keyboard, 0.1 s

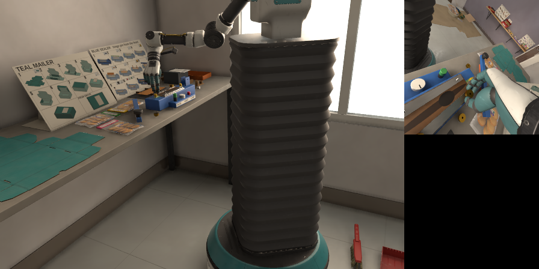R -241 411 1599, -1 100 0, -8 0 -100, 15, tips 15 32 124, 24 62 125, 6 62 125, -10 42 58, -22 41 53. Base. Camera 1277, -2 38 92, 100 5 0

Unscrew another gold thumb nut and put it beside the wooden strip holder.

> q2 z4 middle 0 1 0
